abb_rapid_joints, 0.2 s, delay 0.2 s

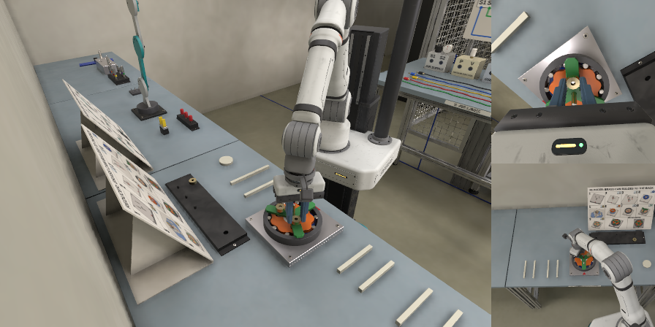R joints -18 26 104 0 50 152, 551 161 77, 1 0 -100, 73 -69 0, 23. Torso joints 455. Camera 1033 436 619, -61 -55 -56, -65 76 -4
MoveAbsJ [-18.1,25.6,104.4,0.0,49.7,151.7], vmax, fine, tool0;
g_MoveTo 23.5;
Set_torso [455.0];

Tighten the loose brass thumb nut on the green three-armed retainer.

MoveAbsJ [-18.2,25.6,104.3,-0.1,49.8,163.8], vmax, fine, tool0;
g_MoveTo 38.5;
